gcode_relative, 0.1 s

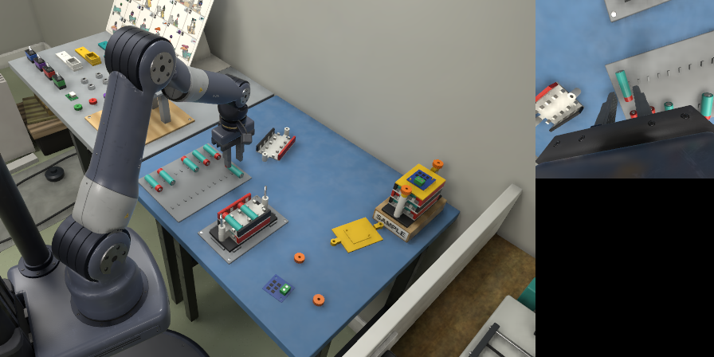R 471 224 47, 0 0 -100, -97 -24 0, 31. Base. Camera 72 -612 878, 38 61 -70, 87 -49 4

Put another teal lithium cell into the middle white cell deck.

G91 G1 X0.1 Y-0.5 Z-3.3
